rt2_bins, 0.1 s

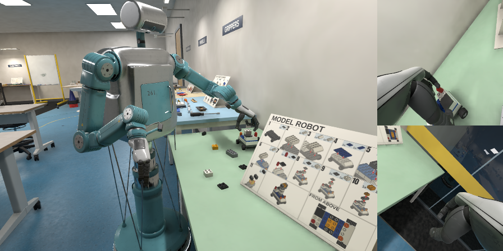R 345 -328 102, 0 0 -100, 71 -70 0, 15, tips 15 26 124, 15 68 125, 7 44 74. L 476 303 117, 0 0 -100, -89 -45 0, 39, tips 15 -10 117, 15 -84 120, 6 -43 74. Base. Camera 825 -777 458, -54 80 -27, 84 55 -4

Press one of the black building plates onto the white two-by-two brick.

0 128 128 128 128 128 128 217 128 128 128 128 128 128 128 128 128 131 117 127 127 127 115 185 128 125 128 128 131 128 128 128 128 128 128 128
